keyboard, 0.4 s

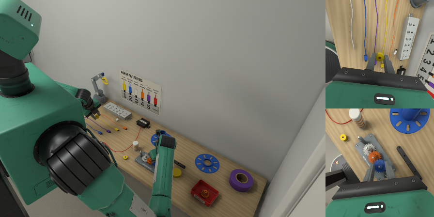R 14 906 791, -20 92 35, 87 0 49, 32. L -369 861 1083, 16 92 37, 64 -38 67, 25. Base. Camera 970, 3 59 81, 100 -5 0

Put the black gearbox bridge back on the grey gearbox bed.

R> d41 r9 w17 q10 z4 L> x12
